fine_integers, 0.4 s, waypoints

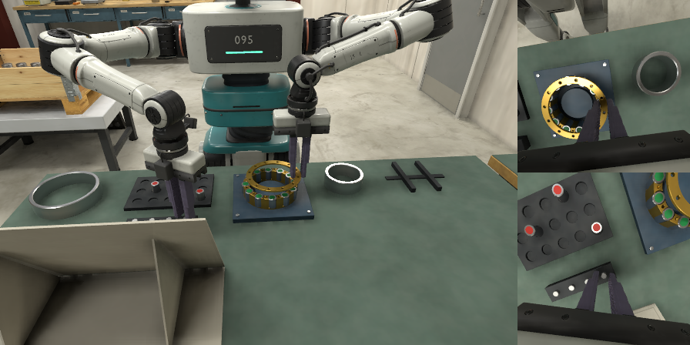R 477 -147 905, 0 0 -100, 47 88 0, 22. L 362 132 937, 0 0 -100, -2 100 0, 16. Base. Camera 1078 24 1405, -84 1 -55, 2 100 -2
47735,-14715,90514,7630,30470,52,2184,36165,13196,93706,307,-31375,49,1558,0,0,0

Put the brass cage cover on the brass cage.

47720,-14720,90529,7631,30472,60,2184,36414,12252,92619,298,-31392,140,1,-5,0,0
